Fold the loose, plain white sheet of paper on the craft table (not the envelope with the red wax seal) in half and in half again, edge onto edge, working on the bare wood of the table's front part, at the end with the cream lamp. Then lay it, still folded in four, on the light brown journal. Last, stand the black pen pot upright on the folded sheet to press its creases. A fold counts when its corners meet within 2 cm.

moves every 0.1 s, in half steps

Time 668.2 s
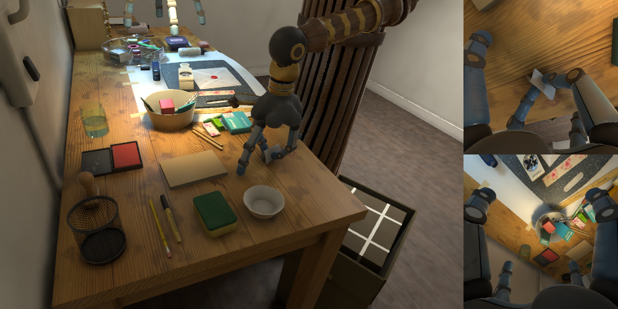C537 R453554483500600500538500407195t500390679i609500679m500609679r391500679e461490587 L532618412500600500429500571010t500516675i615500677m500486674r374500673e619512458

hold
Lt500499500
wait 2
Lm500501500
hold
Lt500499500
Lm500501500
hold
Lt500499500m500502500
hold
Lt500499500
Lt500498500m500502500r496500497
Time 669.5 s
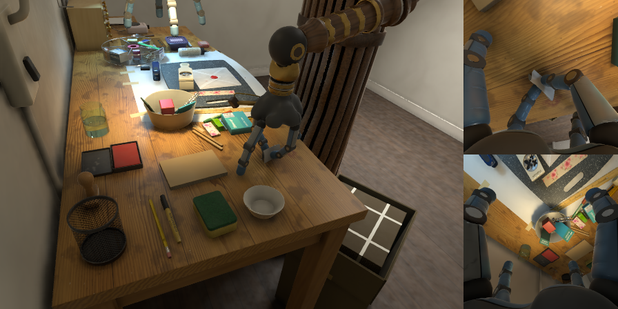C537 R453554483500600500538500407195t500390679i609500679m500609679r391500679e461490587 L532618412500600500429500571004t500513675i615500677m500489674r374500673e619512458

Lt500501500i504500498m500499500r495500496
L502496502t500506502i516500491m500493503r490500493
Lt500511503i522500487m500487505r482500486
Lt500511503i526500483m500486505r484500488
Li518500487
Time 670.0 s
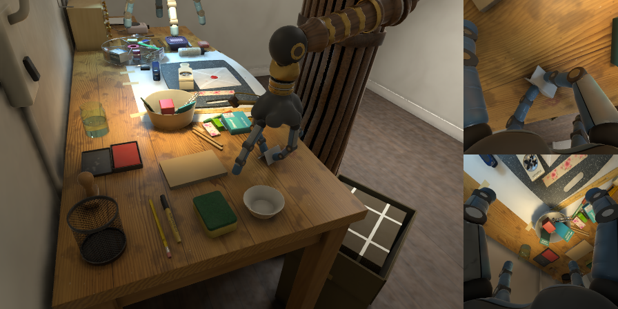C537 R453554483500600500538500407195t500390679i609500679m500609679r391500679e461490587 L532618412500600500429500571024t500523678i636500666m500479678r365500666e619512458

Lr494500495
L502492502r495500496
L502486502i503500497r495500496
L502486502
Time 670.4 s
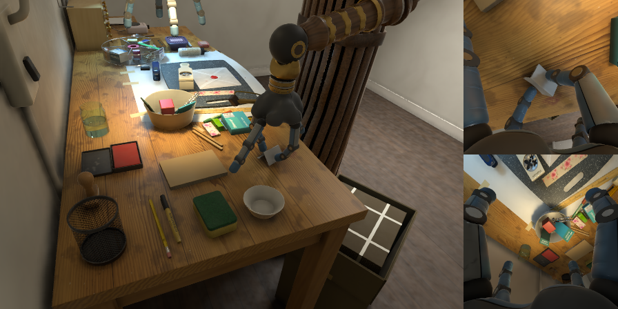C537 R453554483500600500538500407195t500390679i609500679m500609679r391500679e461490587 L532617412500600500429500571032t500526679i643500660m500474679r360500663e620512458

Lr495500496
Lr496500496
hold
Li503500497m500501500
L500496502500504500500t500499500m500502499r497500497
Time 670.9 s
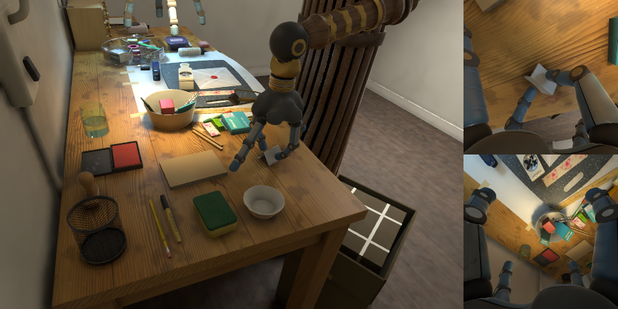C537 R453554483500600500538500407195t500390679i609500679m500609679r391500679e461490587 L532616412500600500429500571032t500526679i643500660m500474679r358500661e620512458

L499494504500508500500t500496498i500500499m500507497r499500499
L499496504500506500500t500498500i503500497m500503500r496500496
Lt500496501m500503501
L502498500
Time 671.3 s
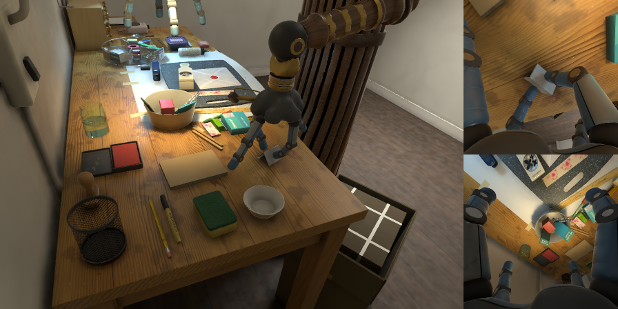C537 R453554483500600500538500407195t500390679i609500679m500609679r391500679e461490587 L531616412500600500432500573025t500522679i641500662m500478679r359500662e620512457

Lt500499499m500502499
Lt500495497i501500499m500508496r498500498
Lt500499500i504500496m500501500r495500496
Lt500501500m500499500
